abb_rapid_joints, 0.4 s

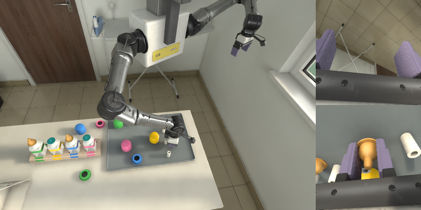R joints 80 45 -111 103 76 -65 20, 483 -238 47, 0 0 -100, 67 -74 0, 26. L joints -16 116 26 130 114 -80 48, 355 346 370, 0 0 -100, 0 -100 0, 94. Torso joints 346. Base. Camera 806 -635 940, -50 42 -76, 59 80 5
T_ROB_R: MoveAbsJ [80.0,45.3,-110.5,102.6,75.8,-65.0,19.7], vmax, fine, tool0;
T_ROB_R: g_MoveTo 25.8;
T_ROB_L: MoveAbsJ [-16.1,115.9,26.1,130.1,114.2,-80.1,47.6], vmax, fine, tool0;
T_ROB_L: g_MoveTo 94.0;
Set_torso [346.4];
Set_base [0.0,0.0,0.0];

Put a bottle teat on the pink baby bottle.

T_ROB_R: MoveAbsJ [82.2,46.5,-109.3,104.8,77.6,-67.6,19.6], vmax, fine, tool0;
T_ROB_R: g_MoveTo 16.2;
